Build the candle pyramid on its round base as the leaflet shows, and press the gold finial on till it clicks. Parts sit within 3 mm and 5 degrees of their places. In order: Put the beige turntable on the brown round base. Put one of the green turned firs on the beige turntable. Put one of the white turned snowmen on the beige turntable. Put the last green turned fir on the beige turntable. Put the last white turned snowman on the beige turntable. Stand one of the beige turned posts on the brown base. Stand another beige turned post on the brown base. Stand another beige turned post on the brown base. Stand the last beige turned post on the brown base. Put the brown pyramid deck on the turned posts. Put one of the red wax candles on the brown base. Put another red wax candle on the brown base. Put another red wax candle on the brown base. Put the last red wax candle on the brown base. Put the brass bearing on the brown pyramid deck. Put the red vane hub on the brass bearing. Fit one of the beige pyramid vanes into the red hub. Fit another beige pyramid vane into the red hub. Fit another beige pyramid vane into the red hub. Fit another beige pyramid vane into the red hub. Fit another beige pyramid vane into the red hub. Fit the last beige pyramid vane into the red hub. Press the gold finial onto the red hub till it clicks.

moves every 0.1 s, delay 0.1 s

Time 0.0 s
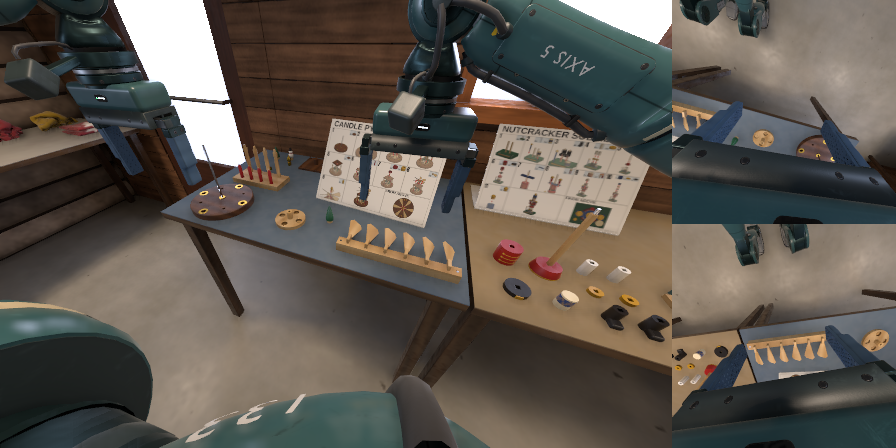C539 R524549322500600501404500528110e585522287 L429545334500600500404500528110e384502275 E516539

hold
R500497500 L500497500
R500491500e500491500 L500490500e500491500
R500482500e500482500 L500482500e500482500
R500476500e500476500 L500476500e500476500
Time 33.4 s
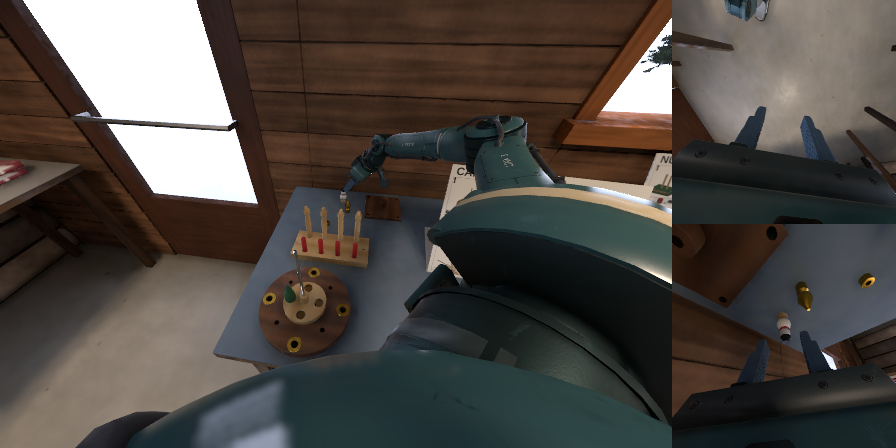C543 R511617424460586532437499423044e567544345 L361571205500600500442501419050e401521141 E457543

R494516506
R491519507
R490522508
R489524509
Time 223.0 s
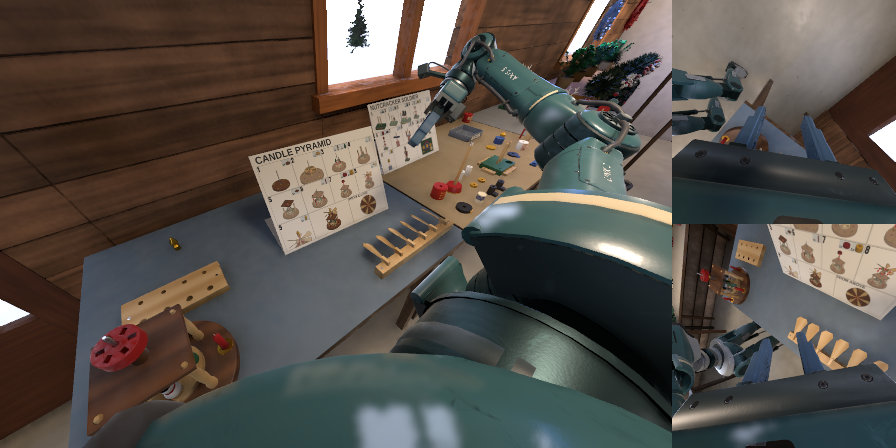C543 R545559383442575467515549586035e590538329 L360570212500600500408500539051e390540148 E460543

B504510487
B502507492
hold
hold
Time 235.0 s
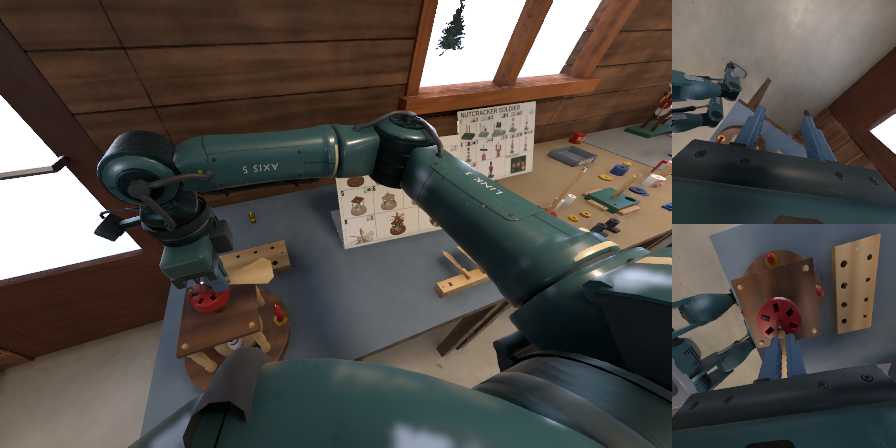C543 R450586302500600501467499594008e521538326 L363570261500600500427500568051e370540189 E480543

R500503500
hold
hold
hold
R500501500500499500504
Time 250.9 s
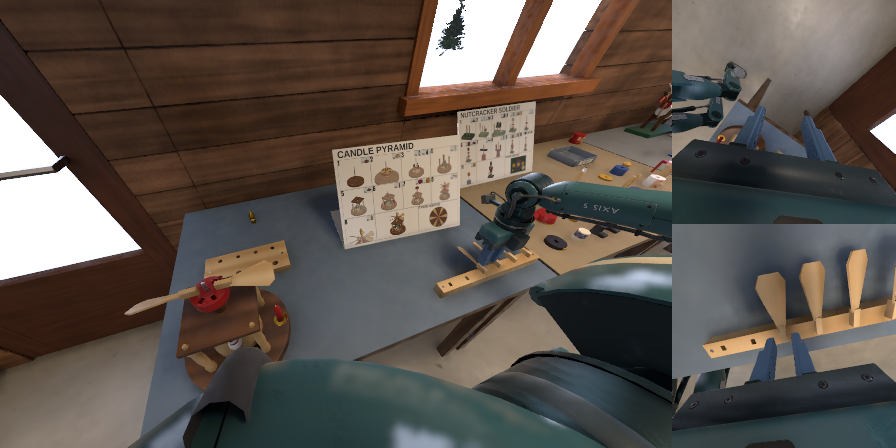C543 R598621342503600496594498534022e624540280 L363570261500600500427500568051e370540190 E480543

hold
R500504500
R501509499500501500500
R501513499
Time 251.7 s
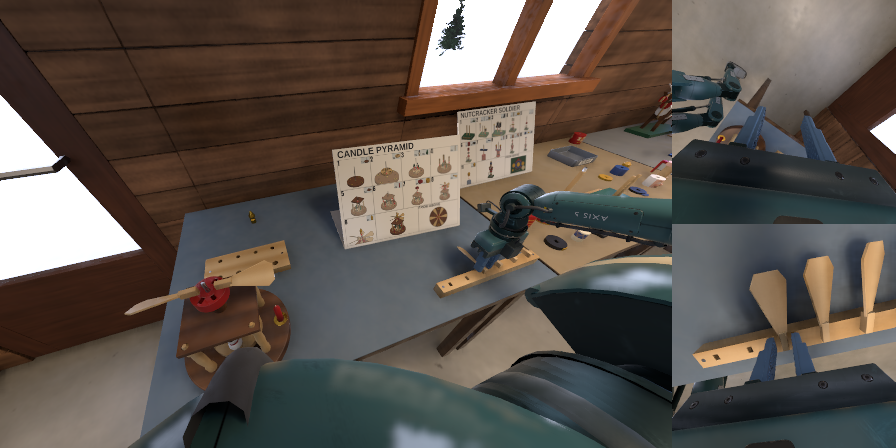C543 R598629342503600496594498533022e623541282 L363570261500600500427500568051e370540190 E480543

hold
hold
R500500500500500500486
hold
hold
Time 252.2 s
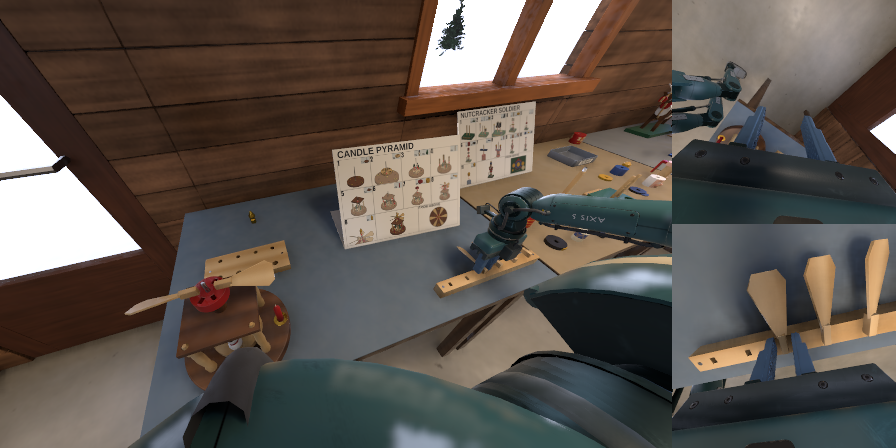C543 R598630342503600496594498533014e623542282 L363570261500600500427500568051e370540190 E480543

hold
R500500500500500500497
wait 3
R500494500
R499486500
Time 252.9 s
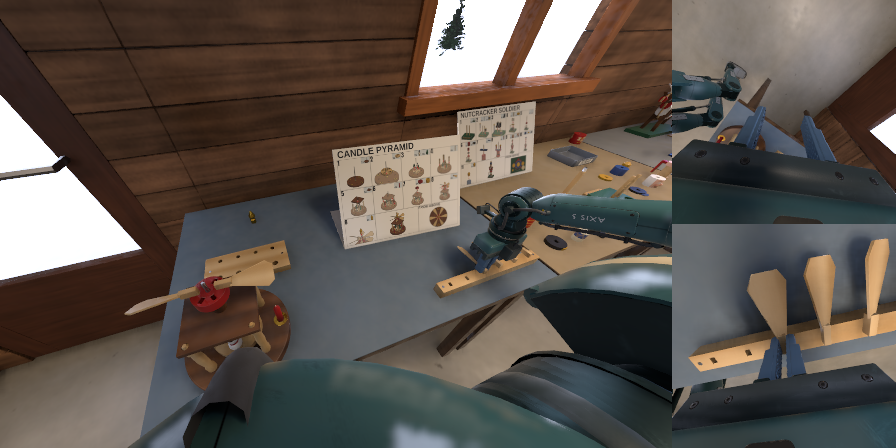C543 R598629342503600496594498533008e623541282 L363570261500600500427500568051e370540190 E480543

R498479500501499500500
R493476499501497500500
R480473494500493500500
R465472489499489500500
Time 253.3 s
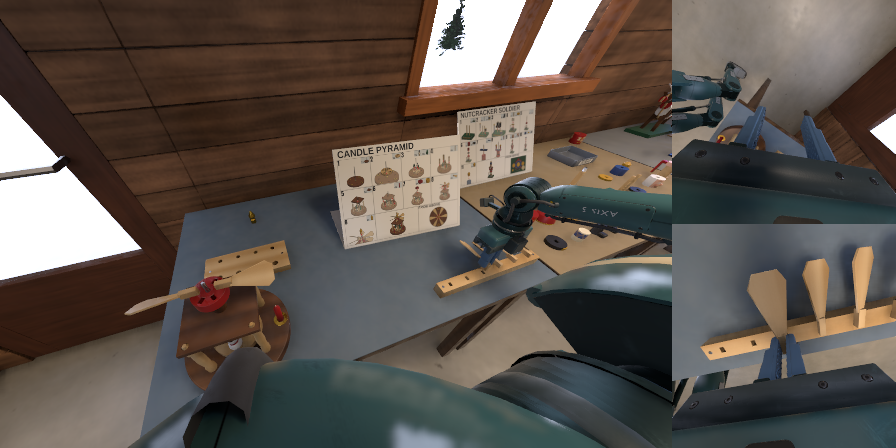C543 R596620341503600497593498536008e624540279 L363570261500600500427500568051e370540190 E480543

R455474487500485500500
R450478486500482500500
R449482485500480501500
R450485485500479501500
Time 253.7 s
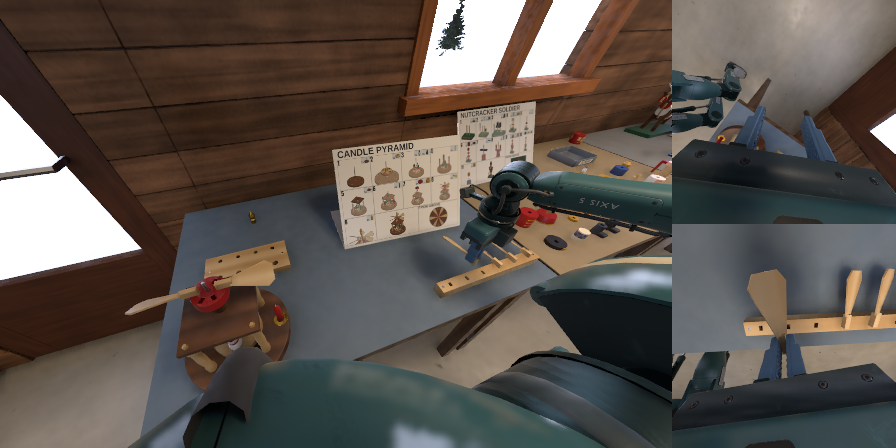C543 R577610335504600498583497556008e623540282 L363570261500600500427500568051e370540190 E480543

R450485485500477501500
R451485486499476500500
R452485486499475500500
R453486486500475501500e481506532
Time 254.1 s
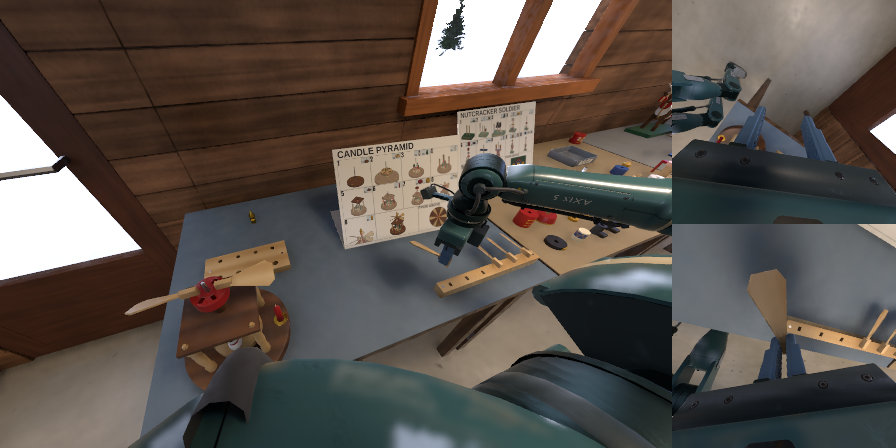C543 R556603329505600500559497581008e618544294 L363570261500600500427500568051e370540190 E480543

R454486486500474501500e478504533
R454486486500473501500e471502536
R454486487499473501500
R455486487499473501500
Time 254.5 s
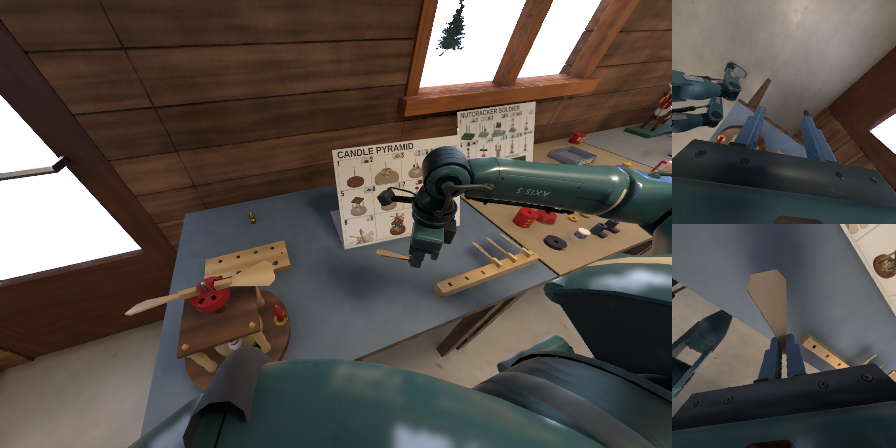C543 R536597323504600502523497597008e606545309 L363570261500600500427500568051e370540190 E480543

R455486486500473501500
R454486486500472501500
R454486486500472501500
R455486487500473501500
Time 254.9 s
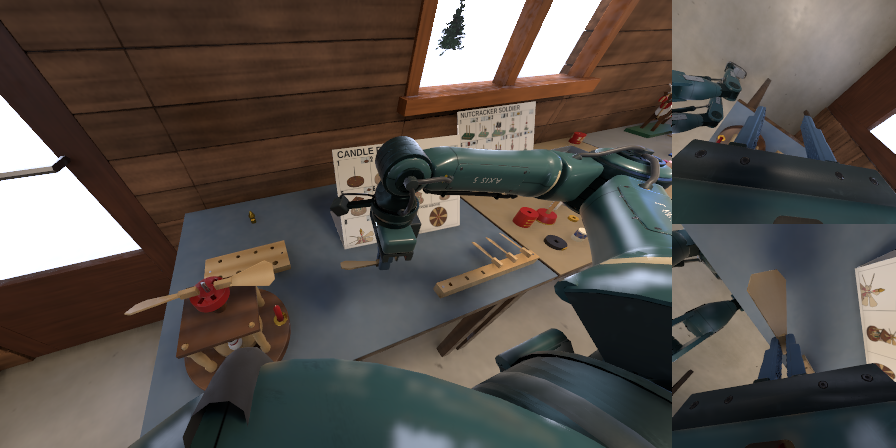C543 R517591317502600503482497598008e588546323 L363570261500600500427500568051e370540190 E480543

R455486486499473501500
R454486486499473501500e449491518
R454486486500473501500
R454486486500474501500
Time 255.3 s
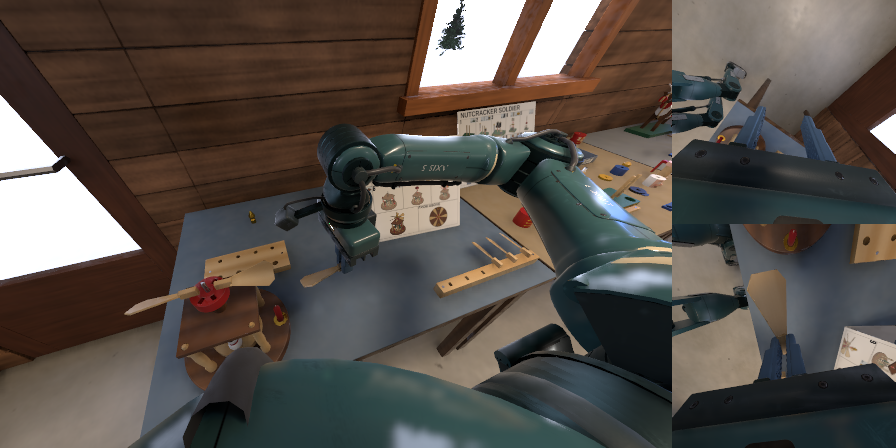C543 R498585311501600503446498584008e566542331 L363570261500600500427500568051e370540190 E480543

R452485485499475501500e448484506 Le501500500
R452485485499475500500e450477502
R451484485500476501500e451479498
R450485484500478501500e448489494
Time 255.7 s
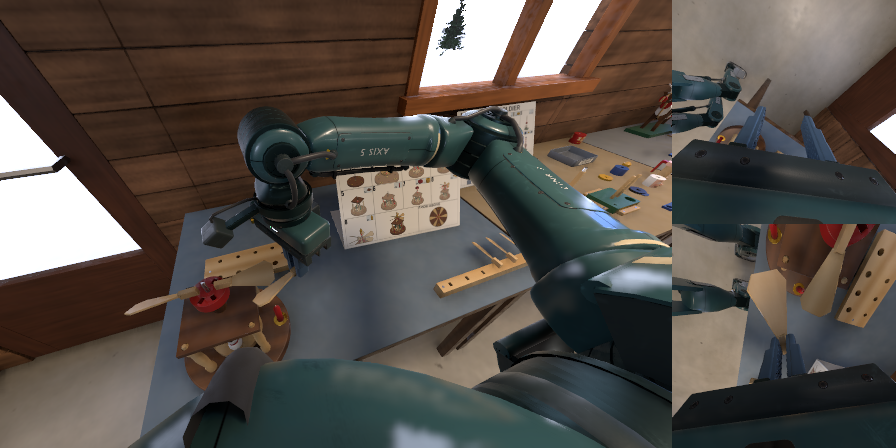C543 R478579305500600502418498558008e544535332 L363570261500600500427500568051e370540190 E480543

R449485484500479501500e448491490
R448485484500480501500
R449489484500483501500
R453496485500487501500
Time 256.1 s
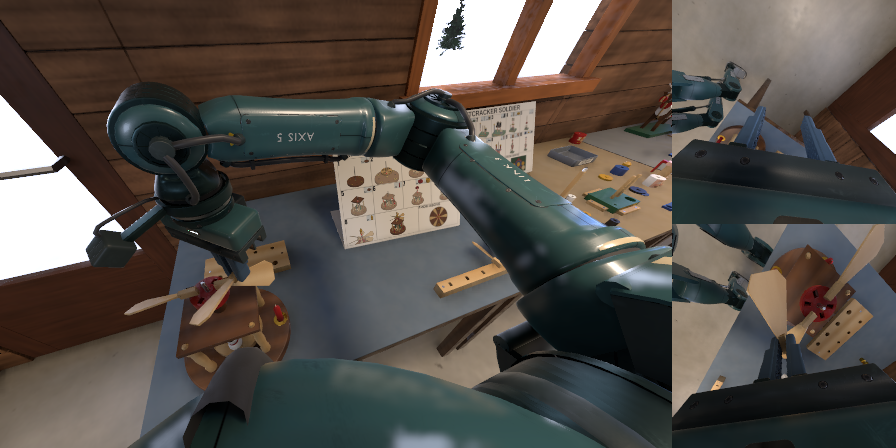C543 R456572298499600502405498531008e522531326 L363570261500600500427500568051e370540190 E480543

R465507489500491501500
R479516495500495500500
R491519498
R497516500500499501500
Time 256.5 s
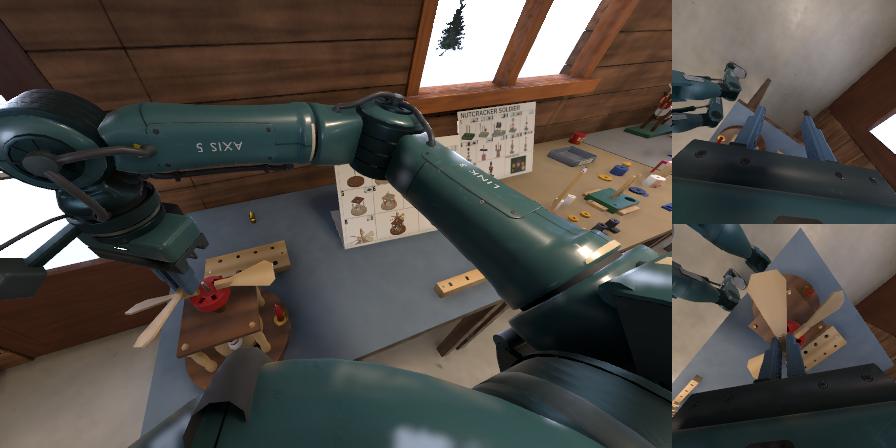C543 R443576294499600502402499519008e513533322 L363570261500600500427500568051e370540190 E480543

R500509500
hold
hold
hold
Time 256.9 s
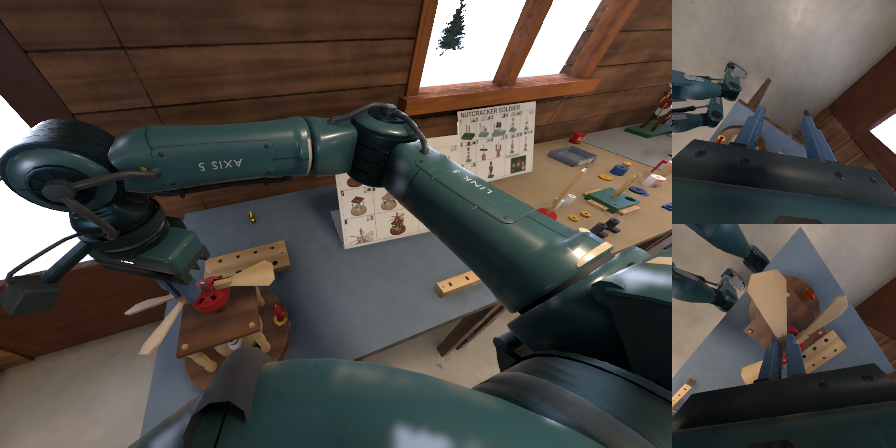C543 R443579294498600502402498519008e513534322 L363570261500600500427500568051e370540190 E480543

R500503500499501500500
R501506500
R501507500
R500506500500501500500
R500505500
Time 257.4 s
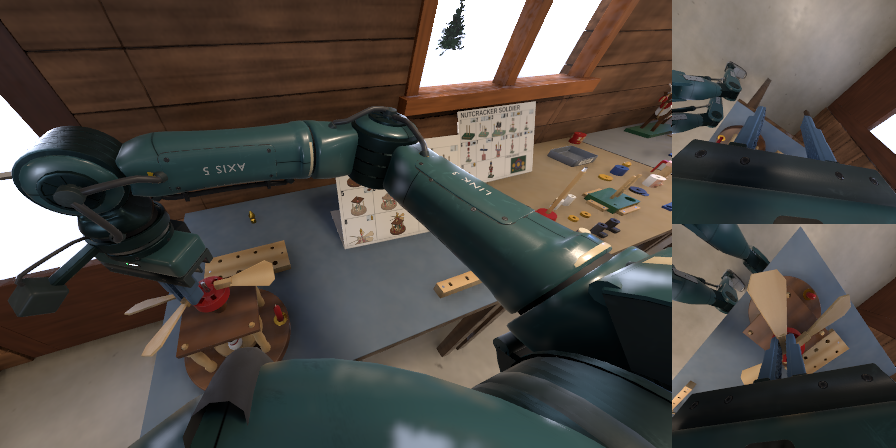C543 R443581294498600501402498520008e513536322 L363570261500600500427500568051e370540190 E480543

R500504500
R500504501
R500504501
R500505500
